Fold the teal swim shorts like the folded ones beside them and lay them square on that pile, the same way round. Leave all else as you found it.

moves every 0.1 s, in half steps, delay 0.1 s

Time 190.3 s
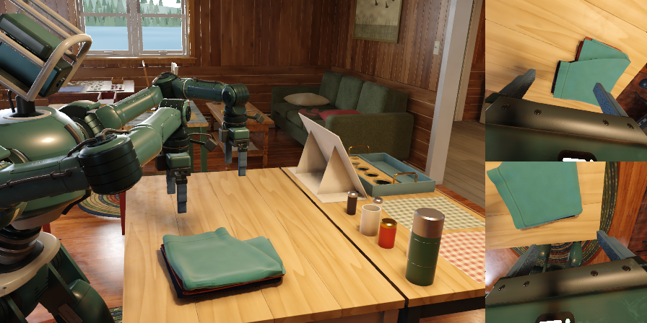C518 R460612495499600499535500406110e446563422 L494613559501600500537499407110e438562610

done
